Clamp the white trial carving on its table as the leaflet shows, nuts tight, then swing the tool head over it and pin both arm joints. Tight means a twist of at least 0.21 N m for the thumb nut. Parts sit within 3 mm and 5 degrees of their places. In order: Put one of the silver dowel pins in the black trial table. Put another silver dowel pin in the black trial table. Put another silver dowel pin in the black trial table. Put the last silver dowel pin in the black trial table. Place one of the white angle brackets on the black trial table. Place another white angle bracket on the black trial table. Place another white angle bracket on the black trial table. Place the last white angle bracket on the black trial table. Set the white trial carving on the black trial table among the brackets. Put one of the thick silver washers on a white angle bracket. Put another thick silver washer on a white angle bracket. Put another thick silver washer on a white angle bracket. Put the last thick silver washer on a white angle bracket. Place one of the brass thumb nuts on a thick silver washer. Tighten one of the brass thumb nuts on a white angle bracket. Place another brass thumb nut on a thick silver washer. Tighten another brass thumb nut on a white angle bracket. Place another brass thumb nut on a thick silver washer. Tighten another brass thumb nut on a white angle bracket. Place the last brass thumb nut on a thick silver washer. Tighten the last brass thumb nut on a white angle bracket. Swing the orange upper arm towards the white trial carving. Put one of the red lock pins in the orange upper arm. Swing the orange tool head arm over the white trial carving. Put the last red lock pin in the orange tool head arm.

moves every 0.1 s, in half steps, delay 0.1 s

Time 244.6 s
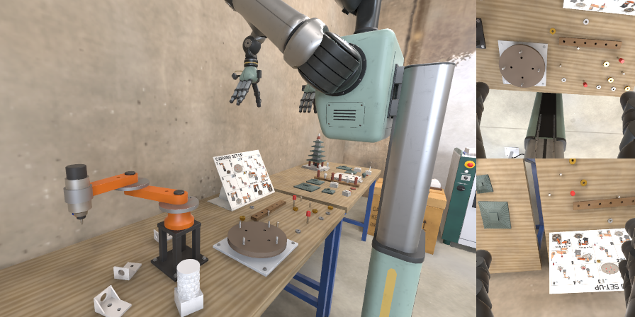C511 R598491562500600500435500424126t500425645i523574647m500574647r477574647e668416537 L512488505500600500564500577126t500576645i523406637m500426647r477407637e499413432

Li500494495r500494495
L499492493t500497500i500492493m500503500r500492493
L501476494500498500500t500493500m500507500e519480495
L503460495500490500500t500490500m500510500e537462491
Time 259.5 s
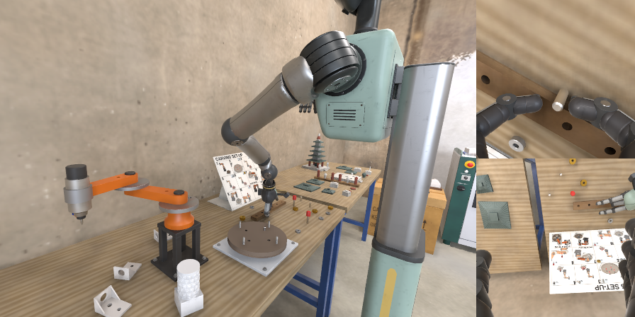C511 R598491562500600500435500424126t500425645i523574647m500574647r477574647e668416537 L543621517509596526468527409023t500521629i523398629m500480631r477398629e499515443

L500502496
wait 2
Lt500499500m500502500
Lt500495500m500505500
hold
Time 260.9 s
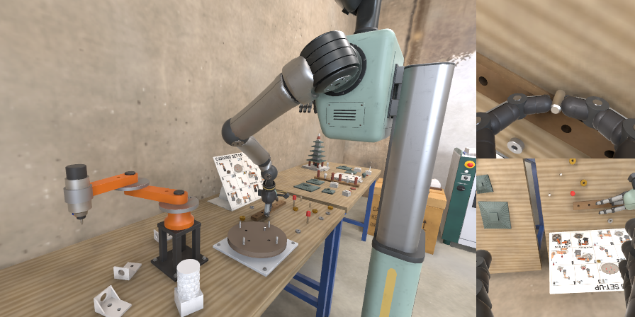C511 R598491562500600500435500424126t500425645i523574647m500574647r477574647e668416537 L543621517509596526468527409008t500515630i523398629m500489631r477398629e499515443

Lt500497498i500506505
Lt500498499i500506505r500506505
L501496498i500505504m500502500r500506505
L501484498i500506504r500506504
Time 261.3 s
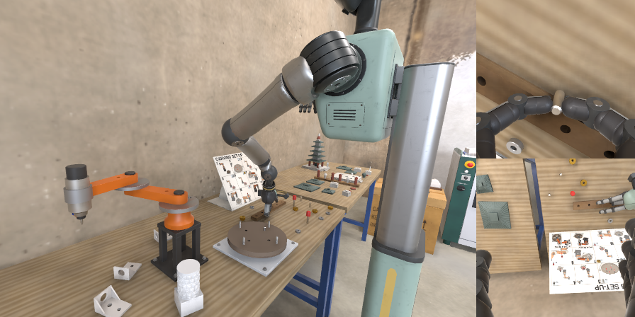C511 R598491562500600500435500424126t500425645i523574647m500574647r477574647e668416537 L543621517509596526468527409007t500514629i523403634m500490630r477404634e499515443

L499468497500498500500r500503502e490480506
L491450484497492501500
L483440465497488501500i500501501m500503499r500501500
L473448442496484500500
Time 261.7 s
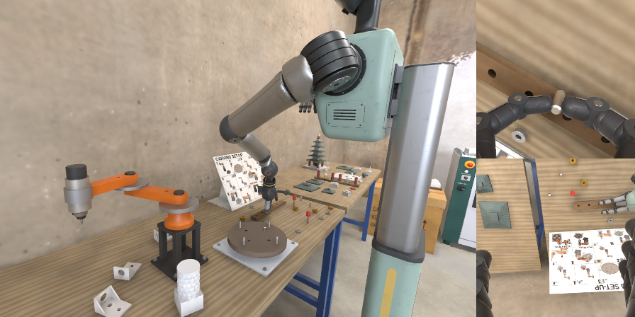C511 R598491562500600500435500424126t500425645i523574647m500574647r477574647e668416537 L542612513508597525473526407007t500514629i523409637m500490630r477408637e493510441

L461462421495482502500
L458472411495480502500e451484443
L456474410495480502500t500498499i500501501r500500501
L456474410493482501500t500497499i500502501m500504498r500501501
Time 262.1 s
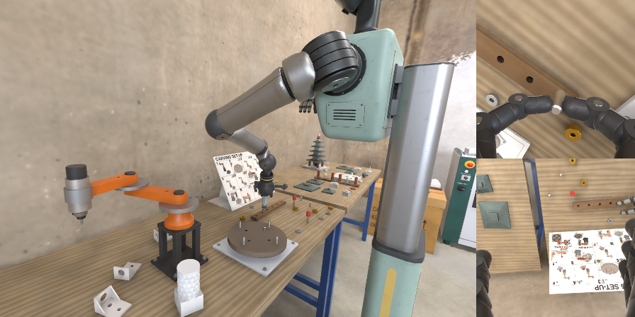C511 R598491561500600500435500424126t500425645i523574647m500574647r477574647e668416537 L534605498504597523485523404007t500514629i523409638m500490630r477409638e482507428

L456476410493482501500i500503502r500503502
L453476408494480499500e461478426
L454476406494480499500i500502501r500503501e464474425
L454478406493480501500e468476421
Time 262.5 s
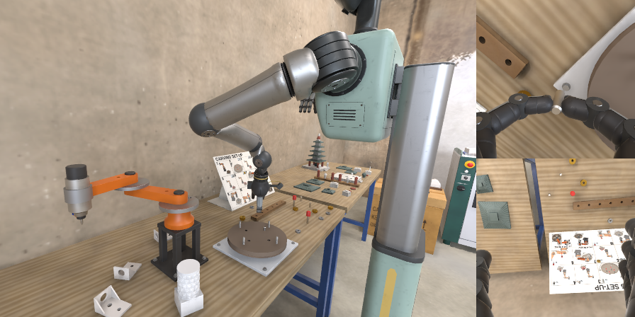C511 R598491562500600500435500424126t500425645i523574647m500574647r477574647e668416537 L523600478501598519499519402006t500514629i523411640m500490630r477412640e473503411

L455482411495482502500e477478421
L461496421496482500500e485484428
L470512435494484499500
L480530457496488500500
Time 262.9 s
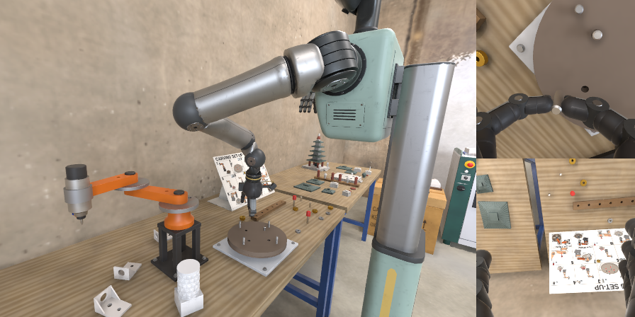C511 R598491561500600500435500424126t500425645i523574647m500574647r477574647e668416537 L514598460498599515513515402006t500514629i523413640m500490630r477413640e470500395

L489542478497492501500
L497540489
L502526496500498500500
L501512498
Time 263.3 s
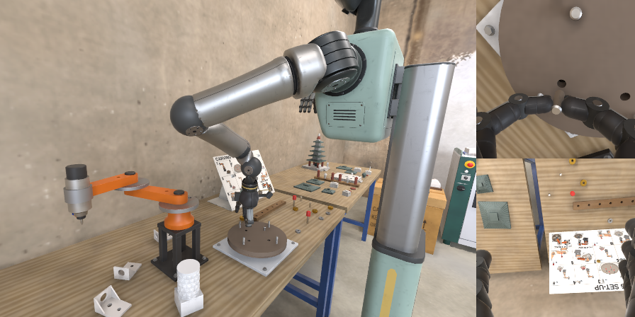C511 R598491562500600500435500424126t500425645i523574647m500574647r477574647e668416537 L512606456498599513518513402006t500514629i523413640m500490630r477413640e471503393

hold
hold
hold
hold
L500502500
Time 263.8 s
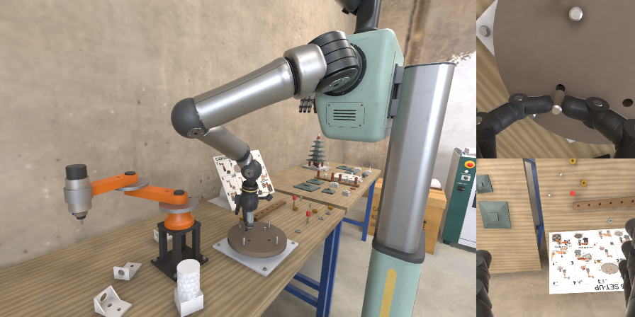C511 R598491562500600500435500424126t500425645i523574647m500574647r477574647e668416537 L512607456498599513518513403006t500514629i523413640m500490630r477413640e471504393

L500506500
L501508498
L501508498
L501510498
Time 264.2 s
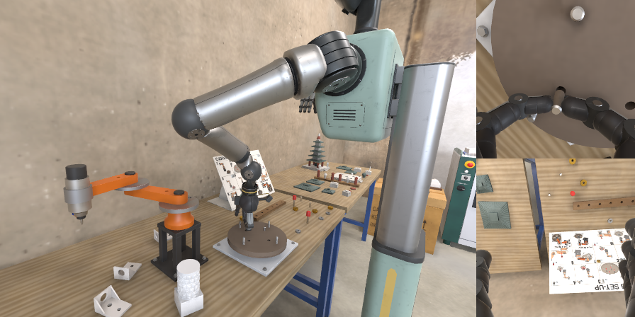C511 R598491562500600500435500424126t500425645i523574647m500574647r477574647e668416537 L512609456498599513518513403006t500514629i523413640m500490630r477413640e472505393

L501510498
L501510498
L501510498
L502508496
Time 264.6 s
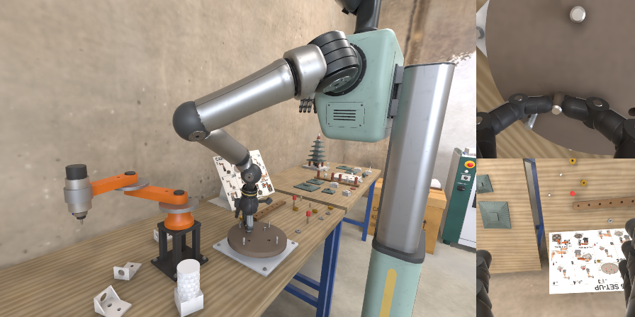C511 R598491561500600500435500424126t500425645i523574647m500574647r477574647e668416537 L512611456498599513518513403006t500514629i523413640m500490630r477413640e472506393

L502506496
hold
L501500498
hold
L501498498
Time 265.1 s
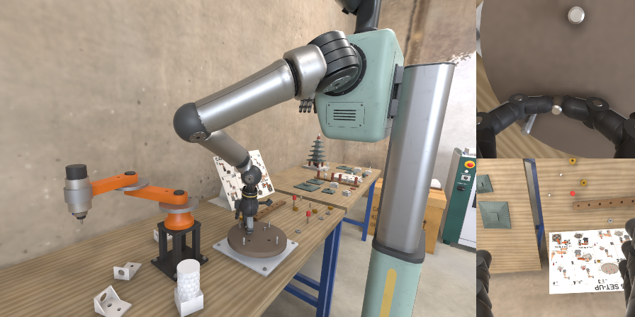C511 R598491562500600500435500424126t500425645i523574647m500574647r477574647e668416537 L512612456498599513518513403006t500514629i523413640m500490630r477413640e473506393

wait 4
Lt500499500m500502499
Lt500500499m500501500
Lt500501500m500499500
Lt500501500
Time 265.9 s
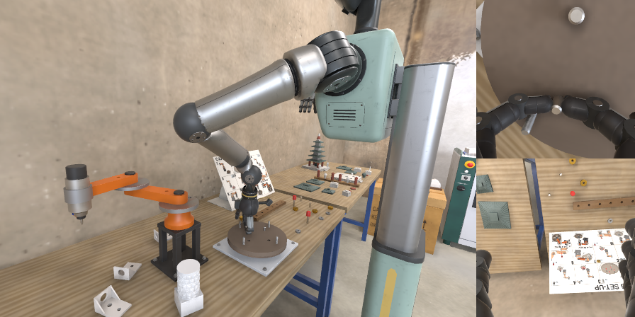C511 R598491562500600500435500424126t500425645i523574647m500574647r477574647e668416537 L512612456498599513518513403008t500515629i523413640m500489631r477413640e472506393

Lt500501500m500499500
Lt500502500m500498500
Lt500506500i500499499m500494499r500499499
Lt500509500i500492495m500492500r500492495
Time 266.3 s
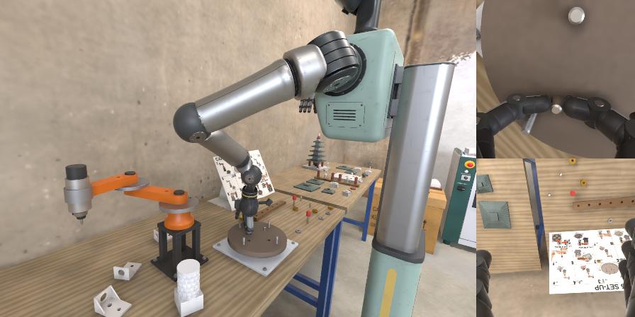C511 R598491562500600500435500424126t500425645i523574647m500574647r477574647e668416537 L512612456498599513518513403014t500517629i523412640m500486630r477413640e472506393

Lt500509500i500490493r500491495
Lt500508500i500490493r500488492
Lt500506501i500492494r500491493
Li500494495r500493495
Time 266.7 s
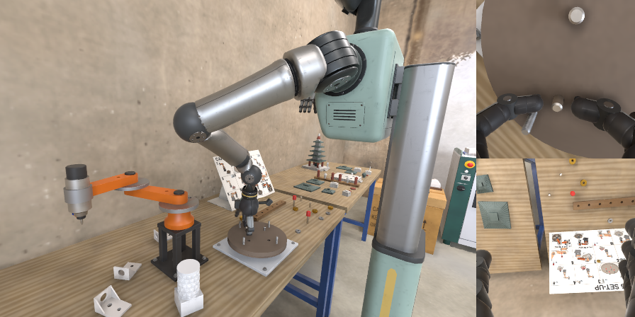C511 R598491562500600500435500424126t500425645i523574647m500574647r477574647e668416537 L512612456498599513518513403026t500525628i523402633m500481631r477402633e472506393

L501492498t500502501
L499478497i500498498
L496456495t500497501
L491434491498500499500t500495500
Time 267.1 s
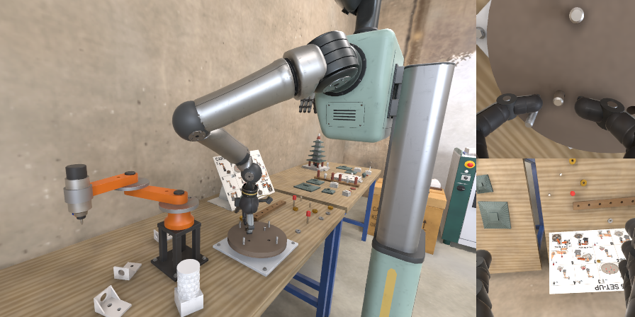C511 R598491562500600500435500424126t500425645i523574647m500574647r477574647e668416537 L512607456498599513518513403028t500526629i523398630m500481631r477398629e471504392

L478422481
L463420464496500500500
L451422452494500499500e483436452
L445426447494500499500
